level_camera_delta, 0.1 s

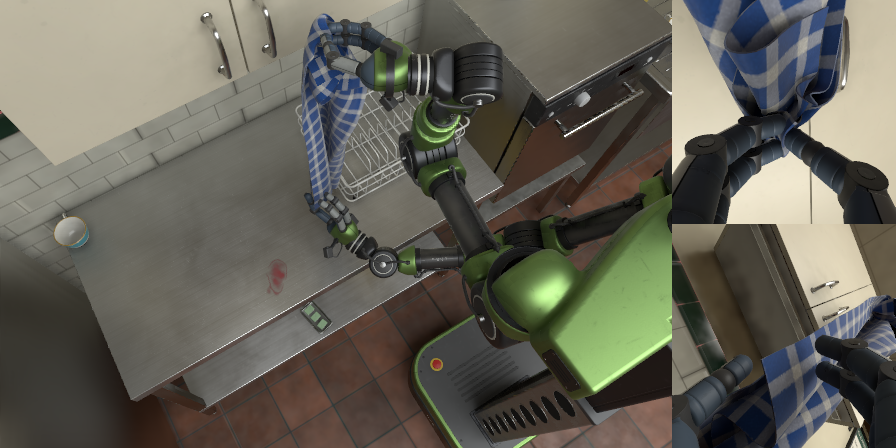R -73 1175 588, -53 -77 37, 63 -64 -44, 49, tips 0 -34 145, 12 33 146, -12 33 146. L -23 672 621, -75 14 65, -67 -15 -73, 0, tips 0 8 145, 12 -7 146, -12 -7 147. Camera 2360, -2 91 41, 100 3 0

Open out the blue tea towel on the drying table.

R500500500500500500501t500499500i500500500m500500500 L500500500500500500500t500479488i500516493m500517492
